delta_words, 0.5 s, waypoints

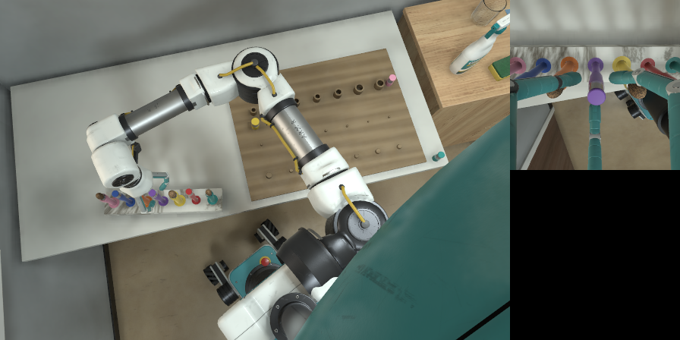R -293 1055 213, 0 100 0, 88 0 -47, 39, tips 0 -26 199, 22 13 199, -23 13 199. Base. Camera 1212, 0 97 26, 100 0 0

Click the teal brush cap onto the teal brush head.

R right 4 up 45 away 2 open 1t500500500i500500500m500500500 B500500500
